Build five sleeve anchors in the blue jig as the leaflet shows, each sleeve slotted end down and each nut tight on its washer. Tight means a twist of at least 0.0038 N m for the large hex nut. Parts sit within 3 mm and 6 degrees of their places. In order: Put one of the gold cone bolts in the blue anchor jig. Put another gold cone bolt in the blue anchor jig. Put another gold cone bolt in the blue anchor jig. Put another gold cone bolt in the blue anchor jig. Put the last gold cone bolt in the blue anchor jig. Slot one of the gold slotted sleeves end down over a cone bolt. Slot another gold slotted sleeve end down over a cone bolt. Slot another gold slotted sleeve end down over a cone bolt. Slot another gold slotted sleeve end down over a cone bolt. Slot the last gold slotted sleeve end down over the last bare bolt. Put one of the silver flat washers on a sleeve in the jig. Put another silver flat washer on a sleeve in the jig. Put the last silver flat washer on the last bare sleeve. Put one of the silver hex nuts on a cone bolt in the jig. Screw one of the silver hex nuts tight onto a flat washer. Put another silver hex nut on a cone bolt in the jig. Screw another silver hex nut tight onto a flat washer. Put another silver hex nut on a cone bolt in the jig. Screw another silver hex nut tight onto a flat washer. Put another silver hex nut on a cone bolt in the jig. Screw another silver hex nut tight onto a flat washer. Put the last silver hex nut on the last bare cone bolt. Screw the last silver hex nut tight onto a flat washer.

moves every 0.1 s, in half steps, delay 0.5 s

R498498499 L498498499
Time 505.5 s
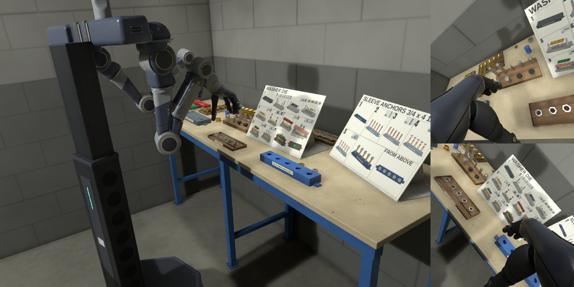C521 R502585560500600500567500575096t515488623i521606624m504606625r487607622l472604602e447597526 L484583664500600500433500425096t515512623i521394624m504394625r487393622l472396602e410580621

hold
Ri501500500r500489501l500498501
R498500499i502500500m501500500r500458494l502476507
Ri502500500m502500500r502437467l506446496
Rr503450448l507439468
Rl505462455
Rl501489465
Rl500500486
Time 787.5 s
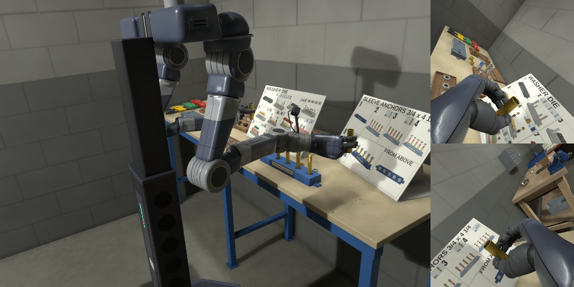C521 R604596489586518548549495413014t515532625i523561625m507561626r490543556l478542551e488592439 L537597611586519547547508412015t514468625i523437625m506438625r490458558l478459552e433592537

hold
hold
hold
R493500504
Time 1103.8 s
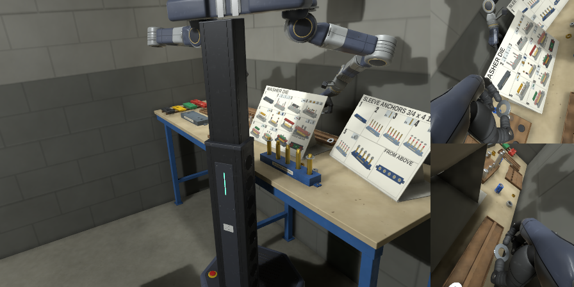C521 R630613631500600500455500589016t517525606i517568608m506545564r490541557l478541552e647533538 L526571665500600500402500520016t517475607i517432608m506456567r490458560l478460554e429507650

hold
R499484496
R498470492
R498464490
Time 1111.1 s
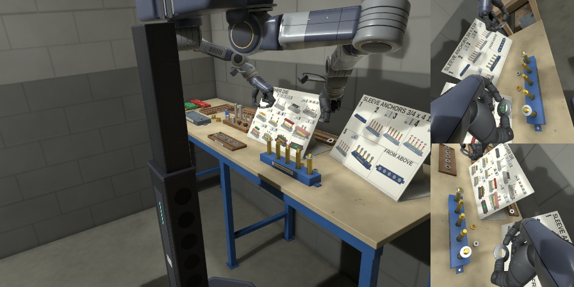C521 R590587514498600499519501598016t517525607i517567607m506545564r490542558l478541552e582506415 L547588577501600500418500557015t517475607i517433608m506456567r490458560l478460554e461511628

R481520517500500500500 L510522481500494500500
R483522516 L512522481500496500500
R483522516499500502500 L512522481502496500500
R483522516 L510524481502496500500
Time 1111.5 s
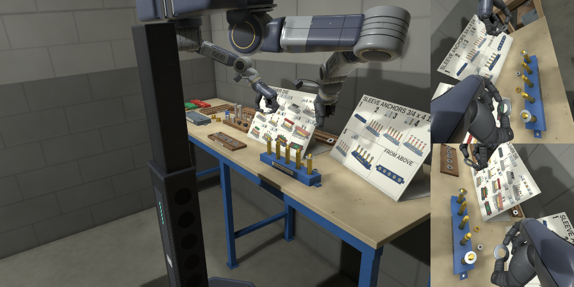C521 R587592517497600499519501598016t517525607i517567607m506545564r490542558l478541552e585511419 L550594573501600501416500554015t517475607i517433608m506456567r490458560l478460554e468513629

R481522517 L512522483500494498500
R481522515 L510522481
R481522515 L508522482502496500500
R483522514 L507524484502496500500
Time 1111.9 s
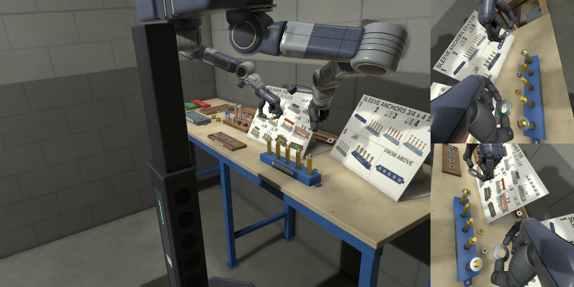C521 R583597521497600499519502598016t517525607i517567607m506545564r490542558l478541552e586519422 L553599569501600501414500551015t517475607i517433608m506456567r490458560l478460554e471522628

R485522514 L509524486
R485522514500500502500 L507522488500498500500
R484522512 L506522488500496500500
R486522511 L506522488
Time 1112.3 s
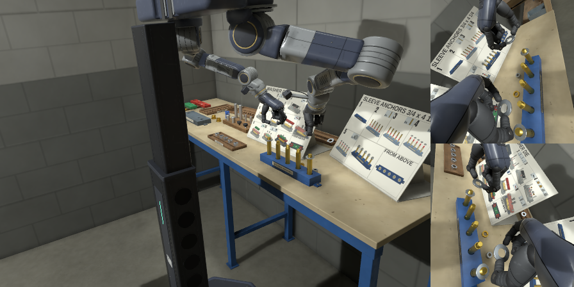C521 R580602525496600499519502598016t517525607i517567607m506545564r490542558l478541552e586526425 L556604565501600501412501548015t517475607i517433608m506456567r490458560l478460554e473531625

R488522511 L504522491
R492522508 L503520493
R491520506 L503518493501498498500
R491520506 L501516494
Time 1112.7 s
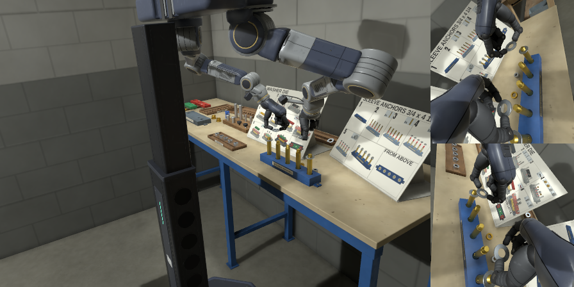C521 R576608529495600499519502598016t517525607i517567607m506545564r490542558l478541552e585534429 L558610562501600501411500546015t517475607i517433608m506456567r490458560l478460554e476540622

R493518504e501510512 L499514496
R495516503 L500512498
R496514501 L500508500
R496512501 L498506500
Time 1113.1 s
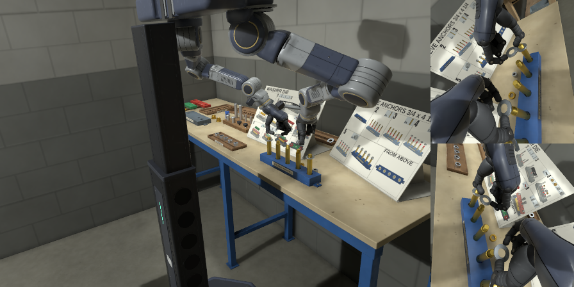C521 R575613531495600499519502598016t517525607i517567607m506545564r490542558l478541552e584538431 L559615561501600502411500545015t517475607i517433608m506456567r490458560l478460554e477543620

R498508500500502500500 L498504499
R498504500
R500502498500500500500
hold
